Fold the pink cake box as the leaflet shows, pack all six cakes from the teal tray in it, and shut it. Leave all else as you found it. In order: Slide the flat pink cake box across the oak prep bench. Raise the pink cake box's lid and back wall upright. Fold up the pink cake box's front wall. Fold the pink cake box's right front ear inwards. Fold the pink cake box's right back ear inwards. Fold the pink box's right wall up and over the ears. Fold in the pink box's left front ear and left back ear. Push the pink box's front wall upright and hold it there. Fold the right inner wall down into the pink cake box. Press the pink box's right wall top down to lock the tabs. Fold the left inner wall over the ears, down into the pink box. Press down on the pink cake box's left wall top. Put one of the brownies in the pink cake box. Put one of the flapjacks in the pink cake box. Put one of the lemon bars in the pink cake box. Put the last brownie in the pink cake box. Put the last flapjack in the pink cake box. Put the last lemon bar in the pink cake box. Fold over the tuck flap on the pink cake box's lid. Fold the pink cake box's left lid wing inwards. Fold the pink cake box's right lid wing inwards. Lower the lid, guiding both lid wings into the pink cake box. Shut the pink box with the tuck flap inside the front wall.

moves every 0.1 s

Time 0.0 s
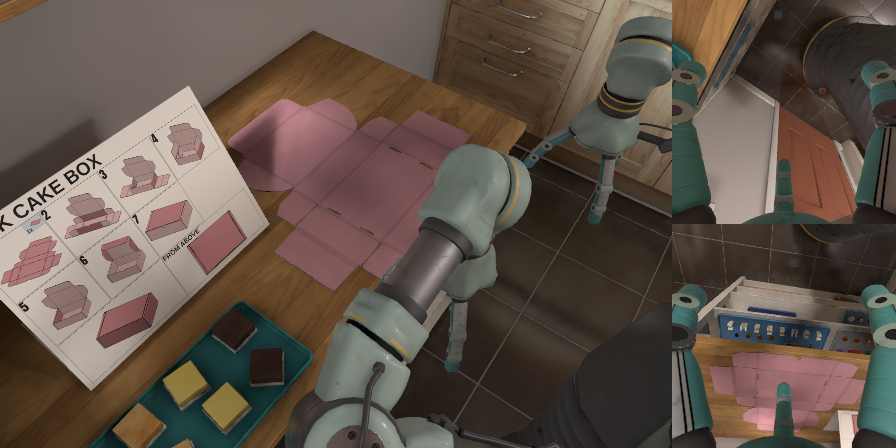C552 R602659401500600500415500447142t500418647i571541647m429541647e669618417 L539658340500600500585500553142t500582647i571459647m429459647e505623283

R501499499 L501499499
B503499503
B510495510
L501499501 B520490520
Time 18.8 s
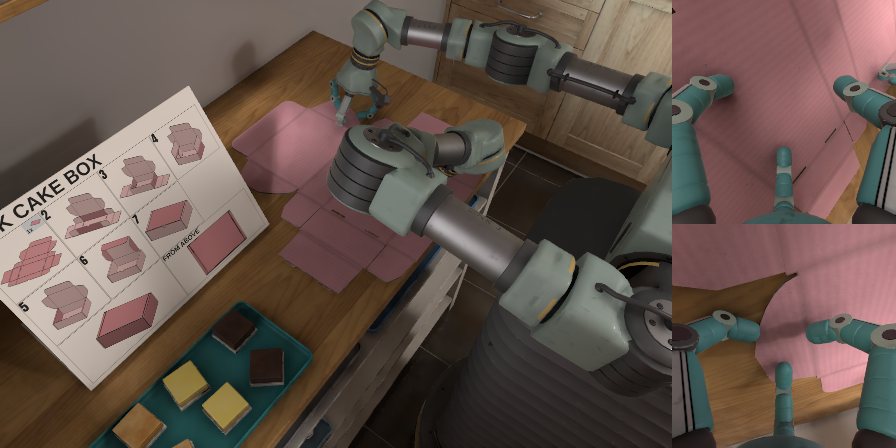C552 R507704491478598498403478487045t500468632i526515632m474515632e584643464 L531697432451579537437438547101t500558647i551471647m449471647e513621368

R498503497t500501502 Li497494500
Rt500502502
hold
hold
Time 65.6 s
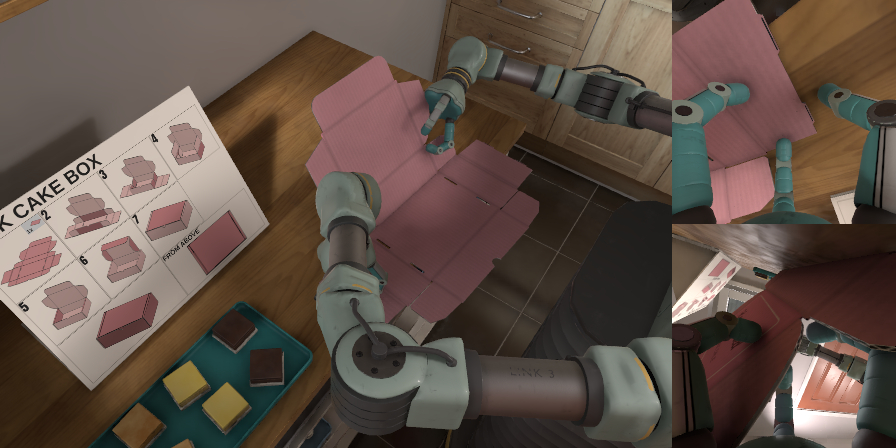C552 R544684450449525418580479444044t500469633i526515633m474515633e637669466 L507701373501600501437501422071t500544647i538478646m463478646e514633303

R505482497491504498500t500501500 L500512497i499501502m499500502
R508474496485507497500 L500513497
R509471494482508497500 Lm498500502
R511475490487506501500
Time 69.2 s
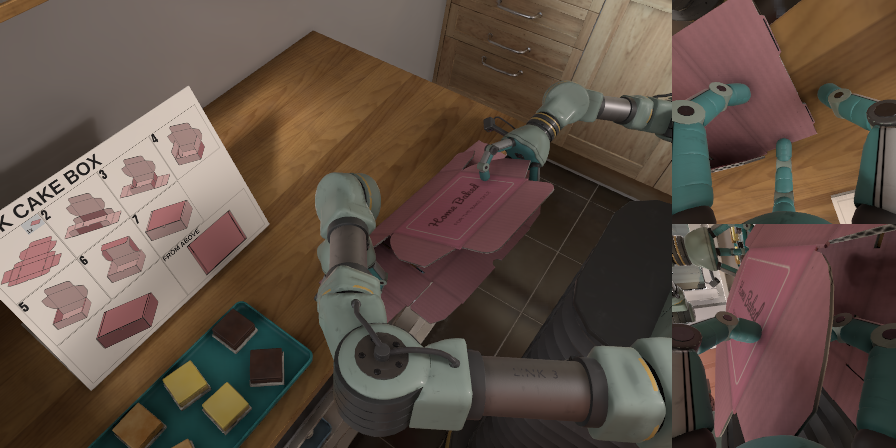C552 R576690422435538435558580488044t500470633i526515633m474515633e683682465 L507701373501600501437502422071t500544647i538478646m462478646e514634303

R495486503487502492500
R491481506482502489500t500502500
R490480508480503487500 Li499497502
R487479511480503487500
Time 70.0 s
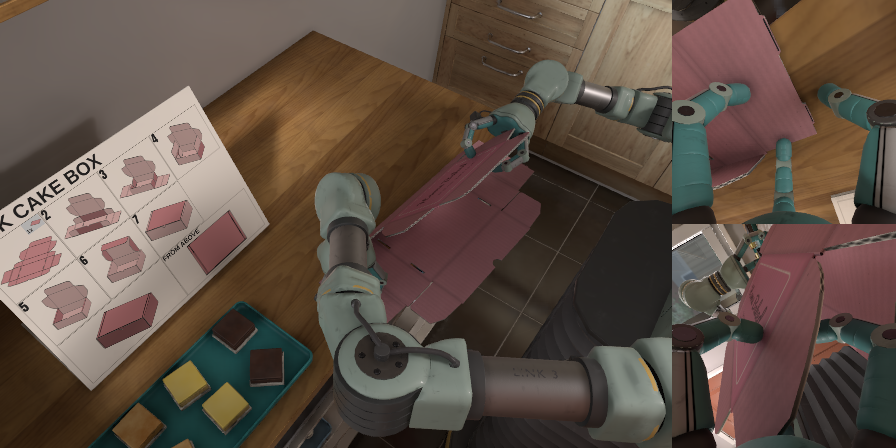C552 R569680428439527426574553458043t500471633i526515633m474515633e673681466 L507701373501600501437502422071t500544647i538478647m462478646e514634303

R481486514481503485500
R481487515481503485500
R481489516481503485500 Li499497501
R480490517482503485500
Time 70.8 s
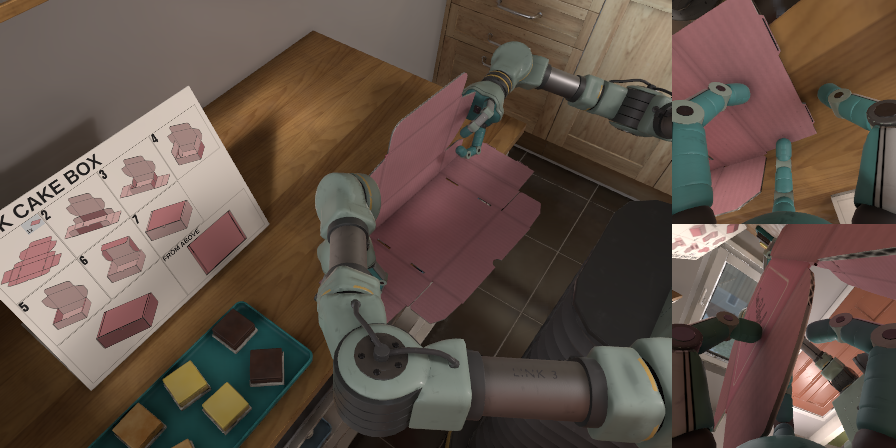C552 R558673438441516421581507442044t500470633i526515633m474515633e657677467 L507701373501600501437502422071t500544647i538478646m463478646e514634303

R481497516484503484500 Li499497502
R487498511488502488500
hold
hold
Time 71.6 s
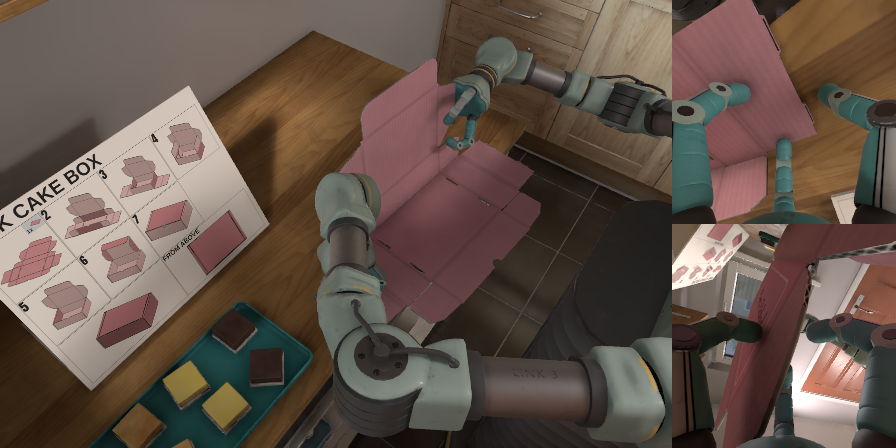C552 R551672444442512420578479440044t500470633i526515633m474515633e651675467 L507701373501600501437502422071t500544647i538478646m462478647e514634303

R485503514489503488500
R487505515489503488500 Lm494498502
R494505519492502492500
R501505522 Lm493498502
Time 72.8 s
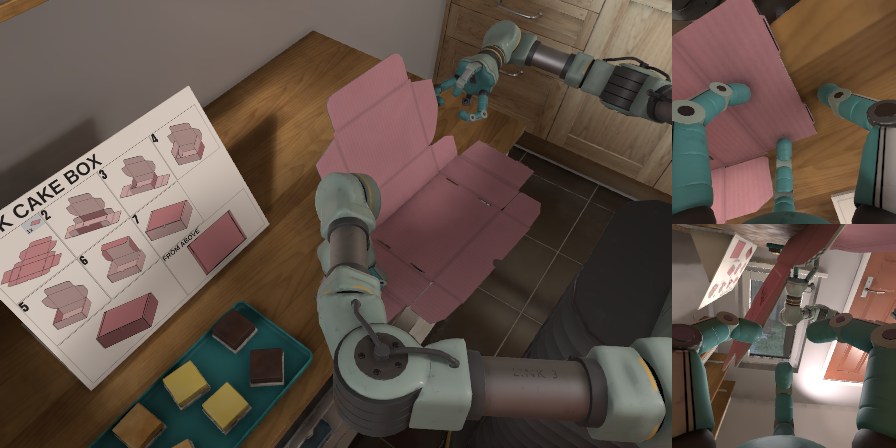C552 R561676468441510420572463442044t500470633i526515633m474515633e651667471 L507701373501600501437502422071t500544647i537478647m462478647e514634303

R504499504
hold
R500499499 Lm493498501
hold
Rt500503501i499500502m500500502
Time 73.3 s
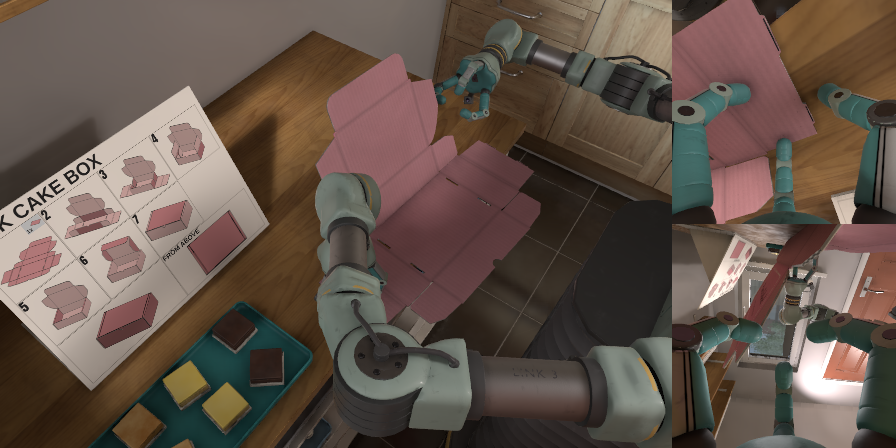C552 R562676469441510420572463442044t500470633i526515633m474515633e651667471 L507701373501600501437502422071t500544647i537478647m462478646e514634303

Rt500516507i498500510m503498510 Li500497501
Rt500535508i493499518m507495518
Rt500550501i487497519m508495519
Rt500546492i489497513m509495512 Lm493498502
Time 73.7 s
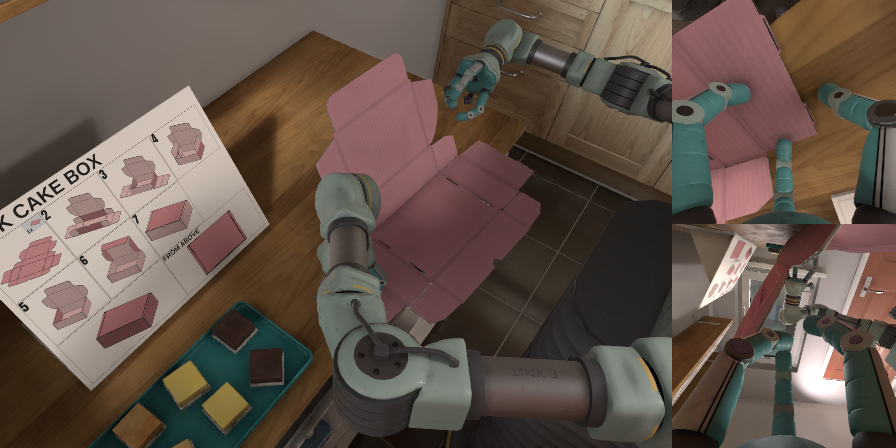C552 R562676468441510420572463442022t500501643i523516650m476513650e651667471 L507701373501600501437502422071t500544647i538478646m462478646e514634303

Ri490497505m508495505 Li500496502
R499499499t500515491
Rt500505497i496498498m504498499
Rt500495503i493494491m507496491
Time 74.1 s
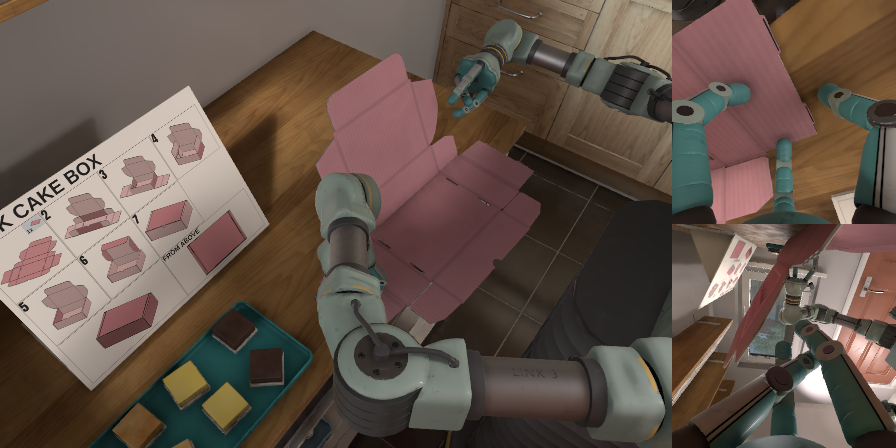C552 R562676469441510420572463442028t500531632i513512654m485508655e651667471 L507701373501600501437502422071t500544647i538478646m462478646e514634303

Rt500483510i497495476m505498476
Rt500472514i504498460m499501460
Ri508501465m494504465
Rt500479509
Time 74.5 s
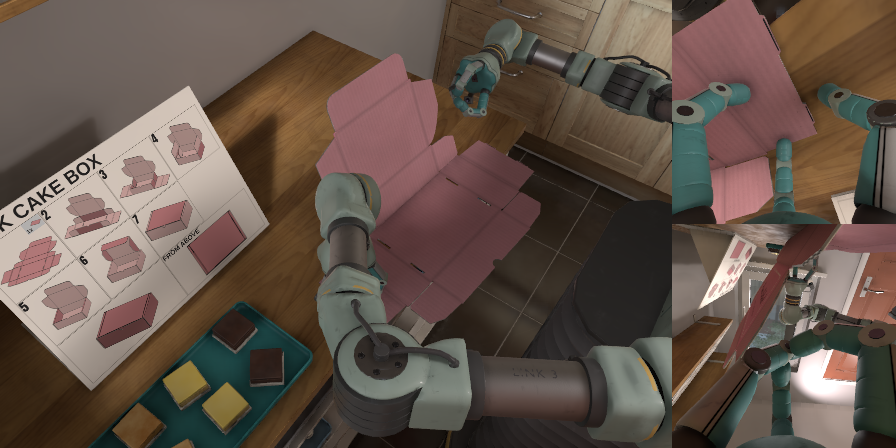C552 R562676469441510420572463442011t500510643i514507616m486507617e651667471 L507701373501600501437502422071t500544647i538478646m462478646e514634303

Rt500487506i501503487m499503486
Rt500494502i502502495m497502494
hold
R507500495499502498500m499501499
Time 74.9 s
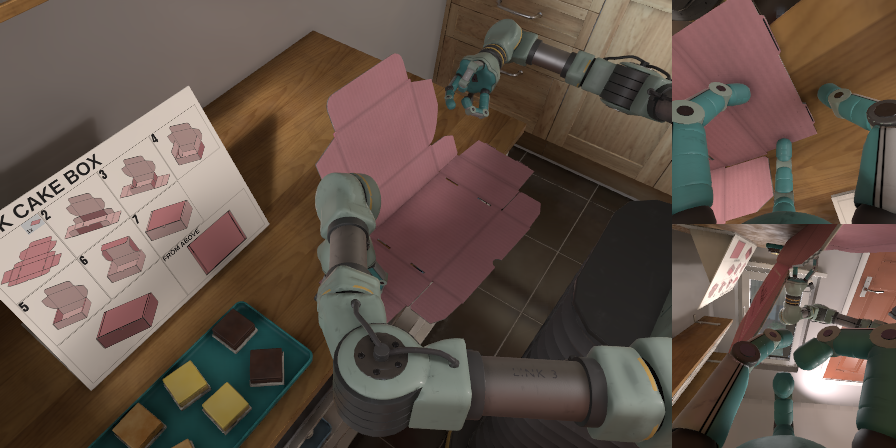C552 R562676469441510420572463442009t500501647i516509609m484509608e651667471 L507701373501600501437502422071t500544647i538478646m462478646e514634303

R521500487496505494500t500499500
R536501479494508489500
R545501472492510486500 Li501496502
R547501467492511485500e580510493
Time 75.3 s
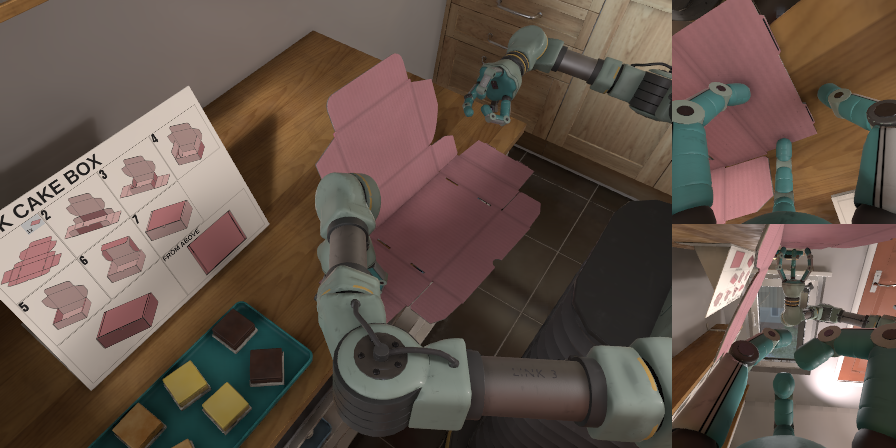C552 R571676464436512424564453439009t500500647i516509609m484509608e668671471 L507701373501600501437502422071t500544647i538478646m462478646e514634303

R546501463491512485500
R542502460491511485500 Lm493498502
R537504455492511486500
R532507451492510486500 Li501496503
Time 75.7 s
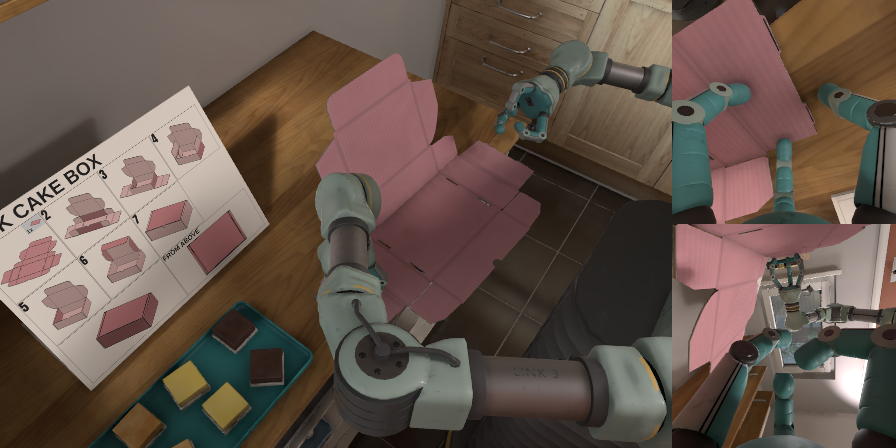C552 R586678451428518433544437436009t500500647i516509609m484509608e692671469 L507701373501600501437502422071t500544647i537478646m462478646e514634303

R526511446492509486500
R521515442492509487500
R516519439493509487500 Lm493498502
R513522439493510487500
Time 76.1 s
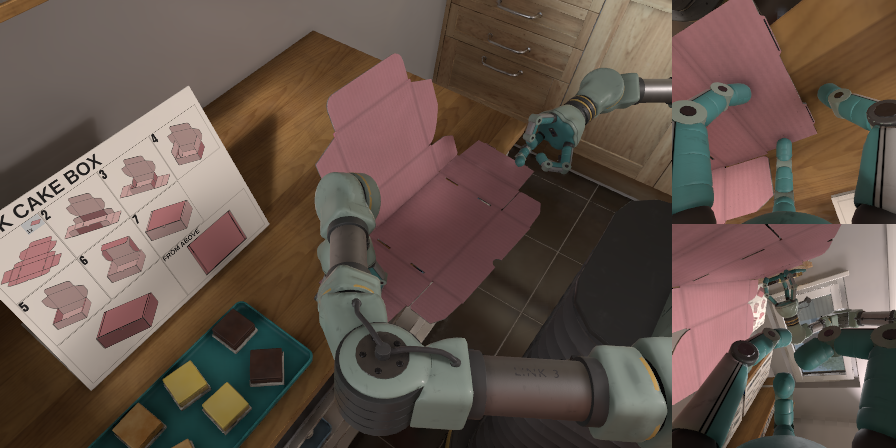C552 R593684433425524439527426438009t500500647i516509609m484509608e706665466 L507701373501600501437502422071t500544647i537479647m462478647e514634303

R510521442493510487500 Li502495502
R507519447493510487500
R504514456494508490500 Li502495501
R501512463495506492500
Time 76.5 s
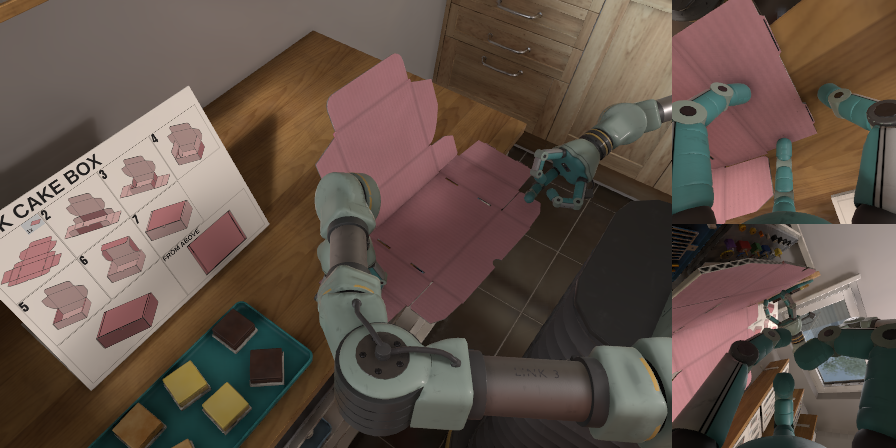C552 R596690416422530445511420441009t500500647i516509609m484509608e708661467 L507701373501600501437502422071t500544647i537478647m462478647e514633303

R499511468495505493500e490508502 Li503495501
R498513469495505493500e491524495 L500514497m493498501
R497516468495505493500
R495519470496506493500e495550478
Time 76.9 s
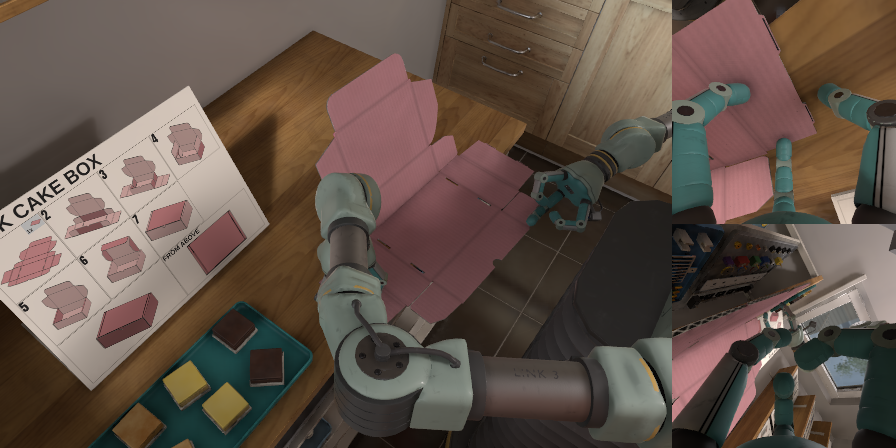C552 R596695406422533447502416445009t500500647i516509609m484509608e706667466 L507701373501600501437502422071t500544647i538478646m462478647e514634303

R494520475496507492500
R493520482497506493500 L500512497
R494519488498505495500 L500509497m492498501
R494517493 L500506497
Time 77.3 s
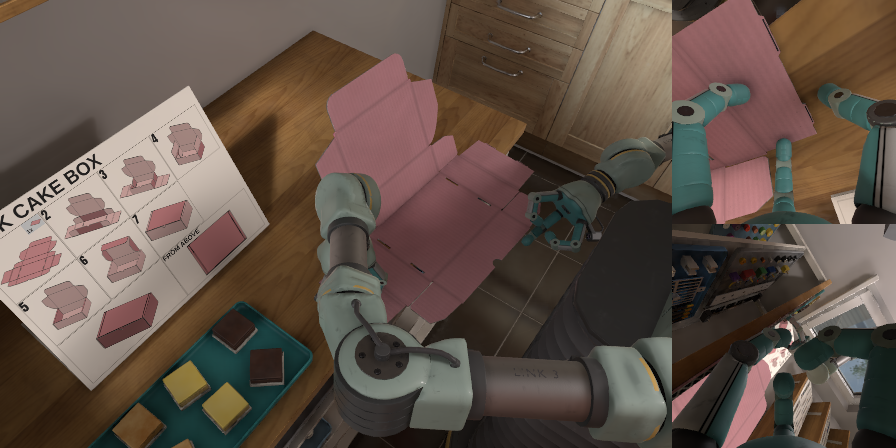C552 R594701401421537450493415448009t500500647i516509609m484509608e704681459 L507701373501600501437502422072t500544647i537478646m462478647e514633303

R495515497500501499500 L501504497
R497512499 L501502498
Li503497501
Lm495499501
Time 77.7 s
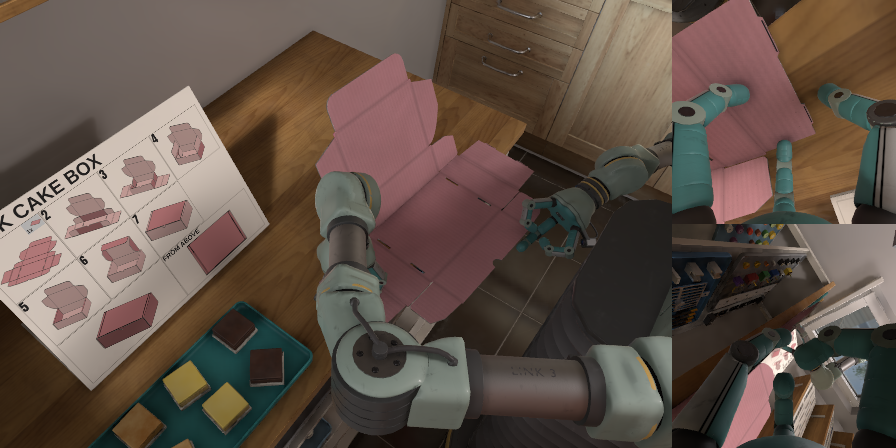C552 R593706400421537451492415448009t500500647i516509609m484509608e704684457 L507701373501600500437501422074t500544647i537477647m459477647e514633303

R500500499 Lm496500501
Lm497500501
L501503498i503498501m498500501
hold
R499498501 Li504499500m499501500
R499496502 Lm500501500
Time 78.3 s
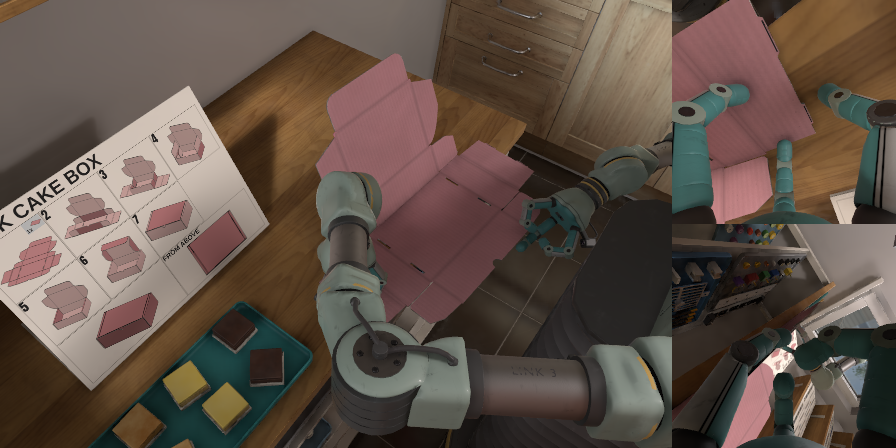C552 R592706401421537451492415448009t500500647i516509609m484509608e703684457 L507701373500600500437500422074t500544647i538477647m459477647e514633303

R497496504500501500500
R497497505 Li503500500m501501500
R496498506500502500500
R496499507500502500500 Lm501501500
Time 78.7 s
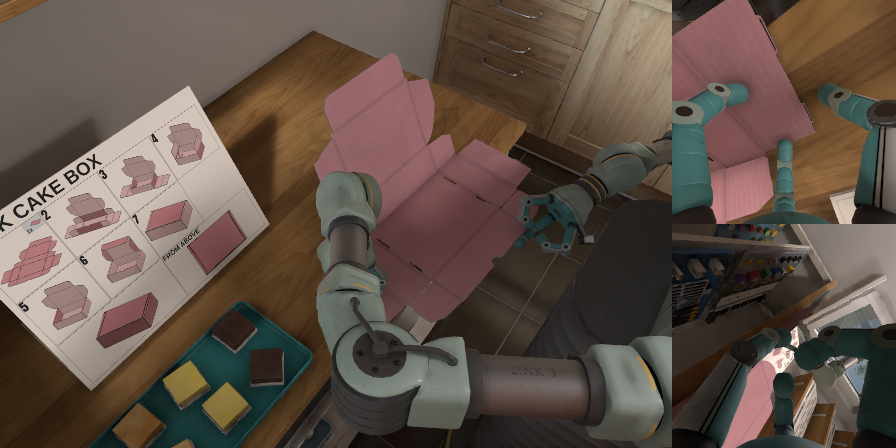C552 R591705402421537452491415448009t500500647i516509609m484509608e703683457 L507701373500600500437500422074t500544647i538476647m460478647e514633303

R496499508500503500500 Li502501500m502501500
R497499510
R497499511500503500500 Lm502500500
R497499513 Li501502501m503499500
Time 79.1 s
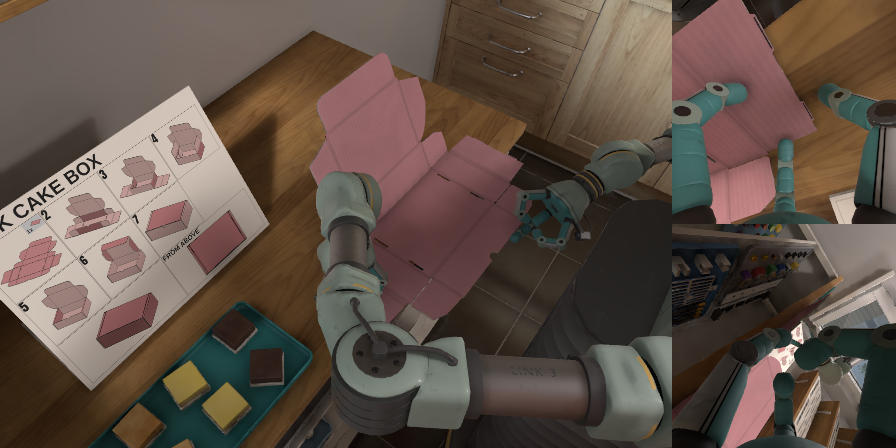C552 R590705406419537454490415449009t500500647i516509609m484509608e703683457 L507701373500600500438500422074t500544647i540476646m461480647e514633303

R497499514500503500500 Li500503501
R497499514
R497499510500502500500 Li500504500m502499500
Li499504500
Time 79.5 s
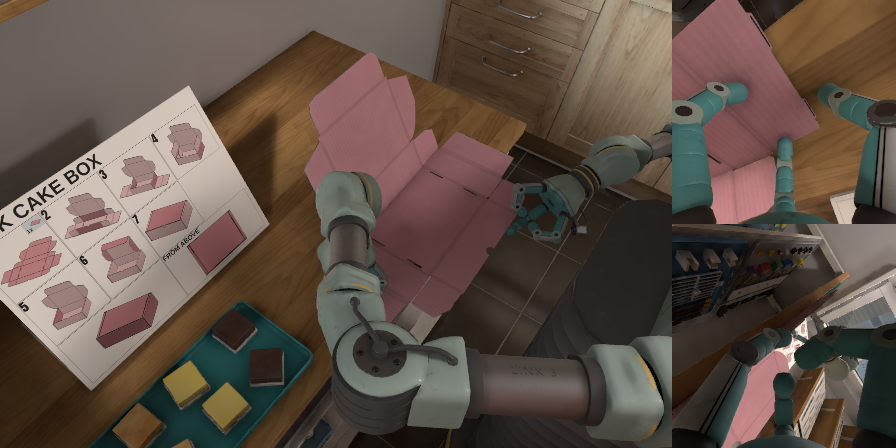C552 R589705410418537456488415449009t500500646i516509609m484509608e704681459 L507701373501600500438500422072t500544647i539477647m463479646e514633303

R499498502 Lm501498500
Li499504500
hold
Li498504500
L501498498m500498501
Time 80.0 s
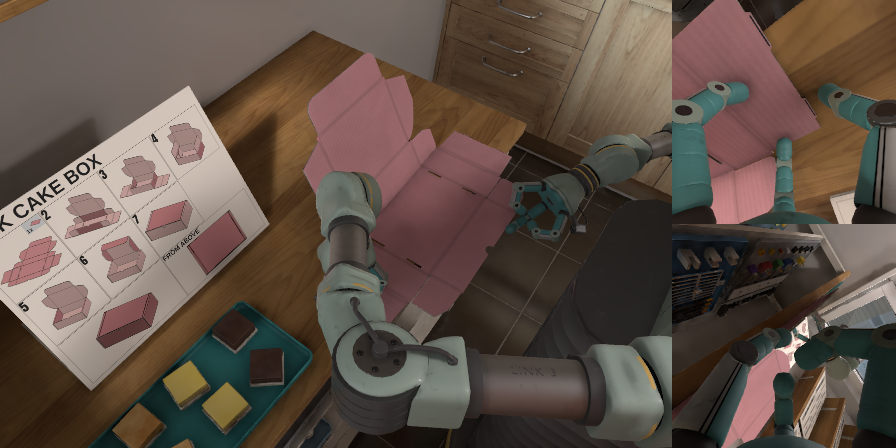C552 R589705411418537456488415449009t500500647i516509609m484509608e704681459 L507701373500600500438500422071t500544647i539478647m463479646e514633303

L501490498
L501483499500500500500i498503500m500498501
R501499499 L502480501i499499500m499500500
Re498499503 L503483501i500498500
